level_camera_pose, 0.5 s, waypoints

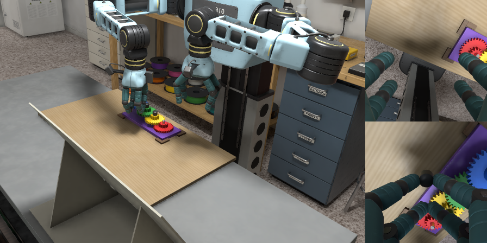R -120 519 1004, -1 100 0, 21 0 98, 12, tips 18 -14 131, 19 14 131, -19 8 131, -19 -4 131. L 58 450 936, -1 100 0, -92 -1 39, 69, tips 18 43 131, 19 -42 131, -19 -43 131, -19 42 131. Base. Camera 608, 2 49 87, 100 -4 0
R470630501499600500521500598012t500500500i500500500m500500500r500500500 L514613484499600500408499539069t500500500i500500500m500500500r500500500 B500500500

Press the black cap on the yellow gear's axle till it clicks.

R495631497500600500535500594000t500503498i500494497m500493497r500506497 L534613466500600500408500539069 B501499500
